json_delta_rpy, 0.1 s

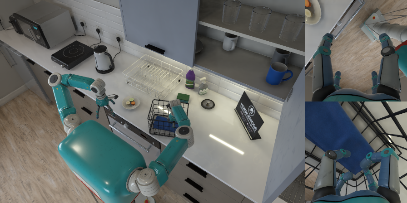R 569 -63 44, 7 3 -100, 40 -92 0, 42, tips 0 -27 121, 20 0 91, 0 28 123, -19 0 91. L 271 277 244, 0 0 -100, 0 -100 0, 126, tips 0 73 123, 73 0 123, 0 -73 123, -73 0 123. Camera -227 -597 1326, 50 46 -74, 62 -78 -6

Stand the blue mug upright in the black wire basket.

{"right": {"position": {"x": 0.5, "y": -0.6, "z": 0.2}}}
